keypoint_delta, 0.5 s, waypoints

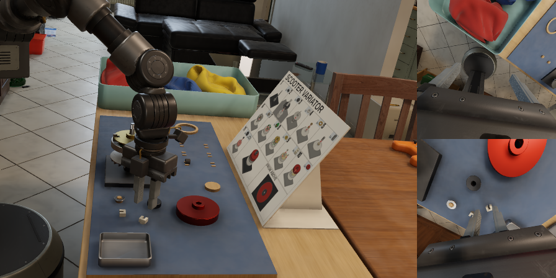R -62 559 914, 0 100 1, 87 0 -50, 27. L -319 299 1624, 0 100 0, 52 0 -85, 110. Base. Camera 623, 5 40 92, 99 -13 0

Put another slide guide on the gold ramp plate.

R501525490496499494502499507 L500500500 B500500500
